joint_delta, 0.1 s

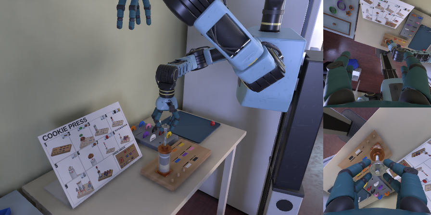R joints 68 6 -85 93 68 -93 52, 381 64 259, 0 0 -100, 84 54 0, 26, tips 19 -21 131, 19 21 131, -19 22 131, -19 -21 131. L joints 136 35 -100 76 -56 115 -44, 449 195 669, 0 0 -100, 0 -100 0, 112, tips 19 66 131, 19 -66 131, -19 -66 131, -19 66 131. Torso joints 887. Base. Camera 119 920 745, 28 -87 -41, -95 -32 2

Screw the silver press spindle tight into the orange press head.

R532503468500531527165501t500500500i500500500m500499500r500500500 B500500500
